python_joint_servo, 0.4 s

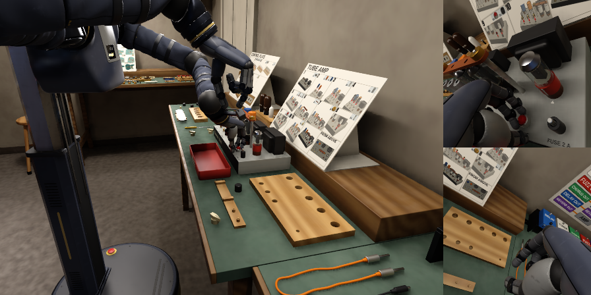R joints 102 84 -95 129 68 -69 49, 459 -331 312, 0 0 -100, 100 0 0, 6, tips 15 32 124, 15 62 125, 6 43 74, -10 40 66, -21 39 60. L joints 67 2 -101 82 37 -105 132, 509 0 70, 6 7 -100, -67 -73 -10, 14, tips 10 -29 126, 24 -66 126, 6 -51 125, -10 -40 66, -22 -39 59. Torso joints 789. Base. Camera 401 -915 450, 5 92 -38, 100 -6 0
right.servo_j([1.782, 1.462, -1.661, 2.250, 1.185, -1.204, 0.862])
right.gripper.move(0.006)
right.move_thumb(0.015, 0.032, 0.124)
right.move_index(0.015, 0.062, 0.125)
right.move_middle(0.006, 0.043, 0.074)
right.move_ring(-0.010, 0.040, 0.066)
right.move_little(-0.021, 0.039, 0.060)
left.servo_j([1.162, 0.031, -1.759, 1.423, 0.644, -1.840, 2.298])
left.gripper.move(0.014)
left.move_thumb(0.010, -0.029, 0.126)
left.move_index(0.024, -0.066, 0.126)
left.move_middle(0.006, -0.051, 0.125)
left.move_ring(-0.010, -0.040, 0.066)
left.move_little(-0.022, -0.039, 0.059)
torso.move(0.789)
base.move(0.000, 0.000, 0.000)

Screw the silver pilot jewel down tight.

right.servo_j([1.782, 1.459, -1.662, 2.242, 1.188, -1.202, 0.858])
left.servo_j([1.202, 0.122, -1.829, 1.569, 0.549, -1.681, 2.135])
left.gripper.move(0.016)
left.move_thumb(0.015, -0.030, 0.124)
left.move_index(0.024, -0.067, 0.125)
left.move_middle(0.006, -0.062, 0.125)
left.move_little(-0.021, -0.039, 0.059)
